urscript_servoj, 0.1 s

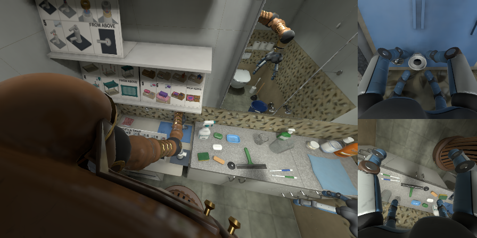R joints 105 76 -99 134 74 -93 -61, 389 -507 478, 0 0 -100, 0 100 0, 195, tips 0 -110 179, 109 0 179, 0 109 179, -109 0 179. L joints -14 26 52 60 -20 -74 -52, 672 407 65, 6 3 -100, -92 38 -5, 67, tips 0 44 179, 43 0 179, 0 -43 179, -44 0 179. Torso joints 687. Base. Head 33 54. Camera 97 37 1122, 49 32 -81, 54 -84 0
servoj([1.8404, 1.3329, -1.7311, 2.3324, 1.2893, -1.6205, -1.0655]) # right
rq_move(0) # right
set_thumb([0.000, -0.110, 0.179]) # right
set_index([0.109, 0.000, 0.179]) # right
set_middle([0.000, 0.109, 0.179]) # right
set_ring([-0.109, 0.000, 0.179]) # right
servoj([-0.2467, 0.4573, 0.9009, 1.0420, -0.3503, -1.2854, -0.9127]) # left
rq_move(167) # left
set_thumb([0.000, 0.044, 0.179]) # left
set_index([0.043, 0.000, 0.179]) # left
set_middle([0.000, -0.043, 0.179]) # left
set_ring([-0.044, 0.000, 0.179]) # left
set_torso([0.687])
set_base([0.000, 0.000, 0.0000])
set_head([0.5743, 0.9439])

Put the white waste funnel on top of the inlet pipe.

servoj([-0.2200, 0.4749, 0.8935, 0.9909, -0.3644, -1.2516, -0.9120]) # left
set_index([0.044, 0.000, 0.179]) # left
